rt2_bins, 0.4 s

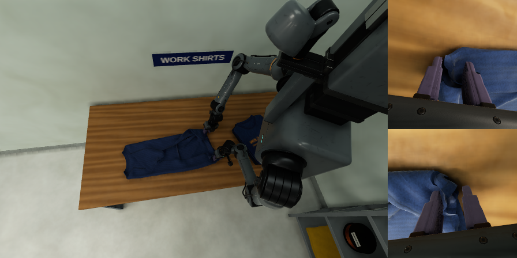R 314 -190 37, 13 9 -99, -80 -57 -16, 31. L 178 -19 36, 13 10 -99, 80 58 16, 32. Base. Camera 283 435 1271, 9 -44 -89, -93 -36 8

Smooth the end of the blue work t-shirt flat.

0 126 127 154 123 136 128 155 126 126 154 122 135 128 161 128 128 128
